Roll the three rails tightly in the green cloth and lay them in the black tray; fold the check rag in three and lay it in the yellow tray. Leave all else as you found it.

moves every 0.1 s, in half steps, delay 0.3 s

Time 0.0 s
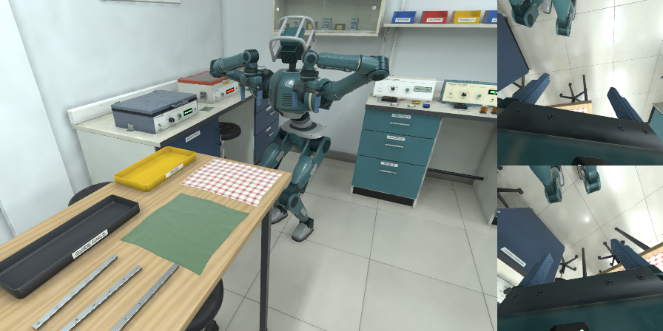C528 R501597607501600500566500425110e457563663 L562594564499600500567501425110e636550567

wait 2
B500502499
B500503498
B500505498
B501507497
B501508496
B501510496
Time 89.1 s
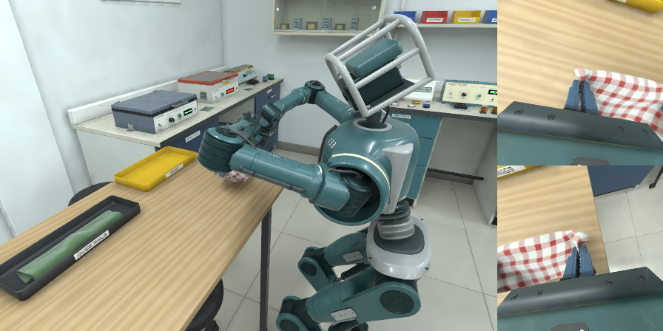C528 R492626519458588523545498589004e566572560 L471626477455587518545504589006e482565394

R399484506507500520500 L398484503509500517500e495512488
R397486505507498520500 L396486504509500517500e495516492
R396486506507498520500 L395488505510500518500e495518497
R398490512507500520500 L396490511510500518500e494520506
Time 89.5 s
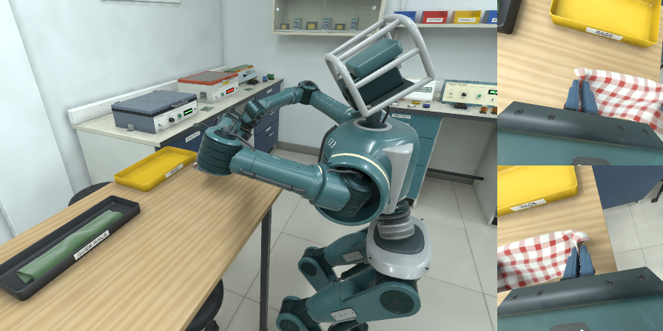C528 R472621522449582527545499589004e556572553 L450621479447582523545503589006e481567391

R400492520507500520500 L399494517510500518500e494522518
R403498531508500521500 L402502528511500520500e494526534
R405504539510500522500 L405508539510500522500
R409512544510500522500 L409514544510500522500
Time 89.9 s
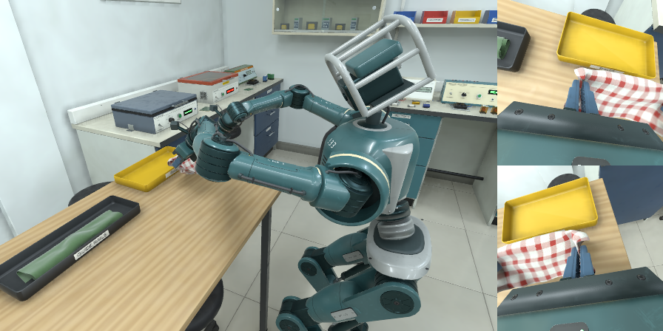C528 R449619524438573530545501589004e546576544 L427619481438573529545502589006e480571393

R414520544509500519500 L415522543509500519500
R429534537507500516500 L431536534507500516500
R447548527506500513500 L447548527505500512500
R460556521 L458558520
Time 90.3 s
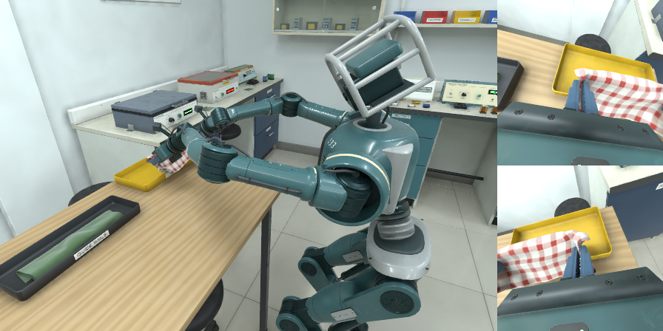C528 R426621533427559535545502589004e538583534 L405622491427559535545502589006e479579405

R468558518502500504500 L468558516501498505500
R476548514502500504500 L477550512
R482536510 L483538509501500503500
R491520507 L491520504
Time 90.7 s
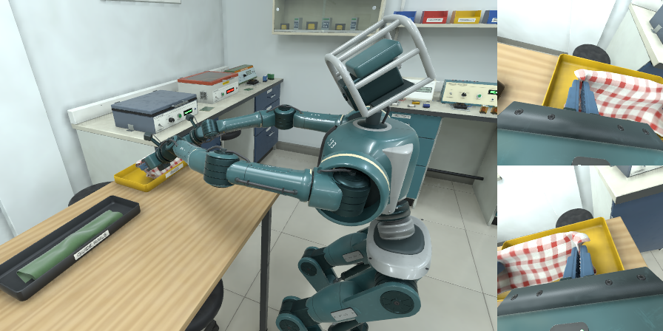C528 R418631538424554536544502590004e533593524 L396631496425555536545502589006e481590416

R499506502500500500530 L497506501502500501528
hold
R498498499
L500500500
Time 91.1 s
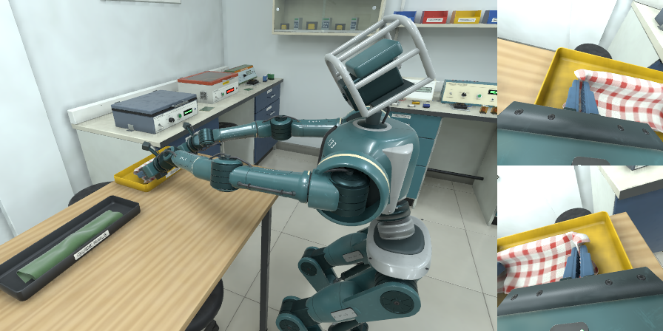C528 R415638540424553537544502590009e531598519 L393638497424553537545502590014e483595420

hold
hold
hold
hold
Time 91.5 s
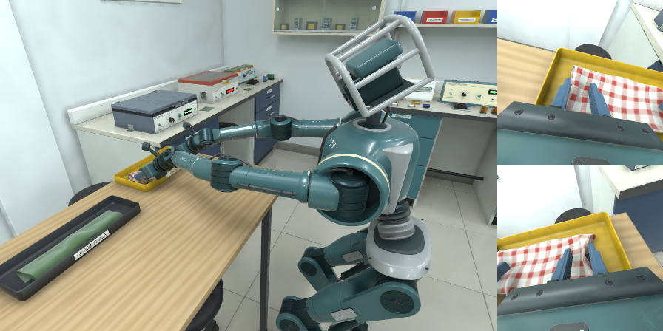C528 R414638540424553537544502590034e531598518 L393638497423553537545502590034e483595420

hold
R509482501 L504480493
R520460502 L509460484
R530446504498500499500 L516446477499500497500e485450459
R539446497498500496540 L525446473497500494540
R555452489495500488540 L540450463494500490540
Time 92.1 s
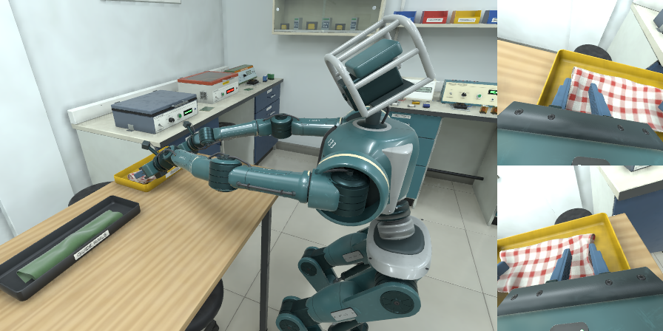C528 R416633540424553537544502590034e533594524 L394633495423553537544502590034e481591416

R570462479492500482540e536448554 L558460457491500483540
R579466472491500481535e539448548 L567464453491500481536
R580468471489500480500 L571466454492502479500
R580468471490500478500 L571468454490502478500
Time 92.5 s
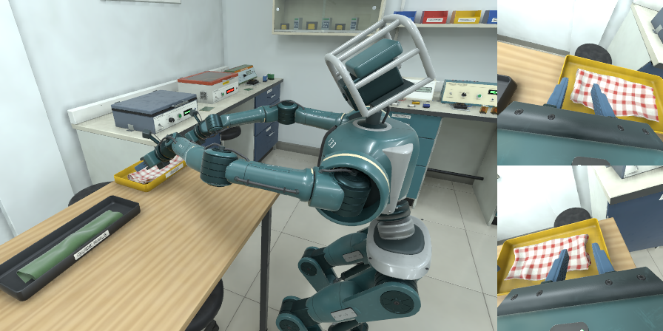C528 R428623538428560535545502589054e540583537 L402623487428560534544502590053e479579403

R576468473490500478500 L566468455490500478500
R562474478492500482500 L554474464491500483500
R544484484494500487500 L539482474494500487500
R522492490 L520492486
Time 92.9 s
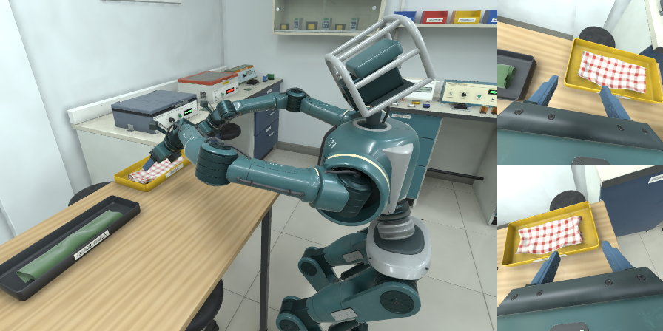C528 R447614531439573530545502589080e548575545 L419614476439573529545502590080e480571391

hold
hold
hold
hold
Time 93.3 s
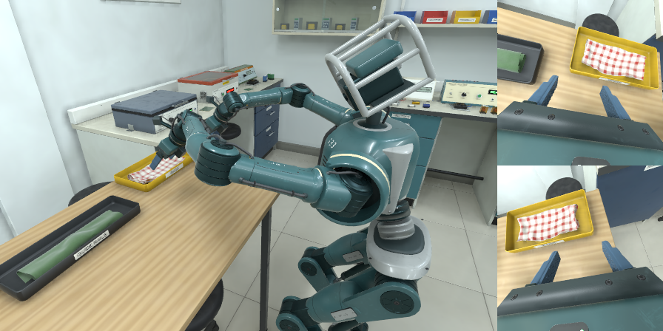C528 R451613529442576528545502589080e550573547 L423613473442576528545502589080e481569387

hold
hold
hold
hold
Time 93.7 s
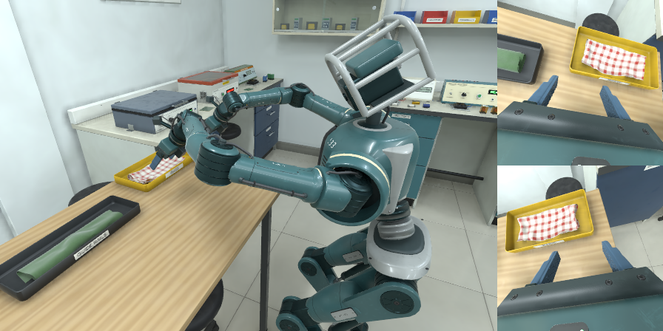C528 R451613529442576528545502589080e550573547 L423613473442577528545502589080e481569387

hold
hold
hold
hold
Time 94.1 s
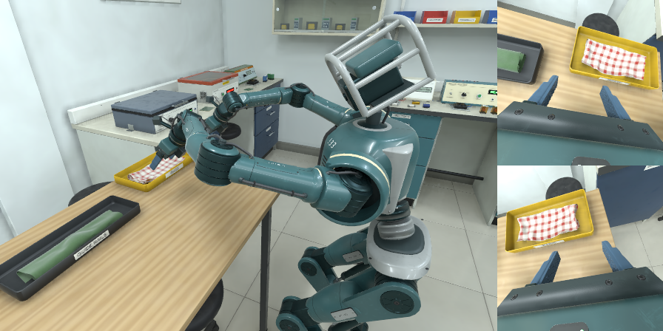C528 R451613529442576528545502589080e550573547 L423613473442577528545502589080e481569387

done
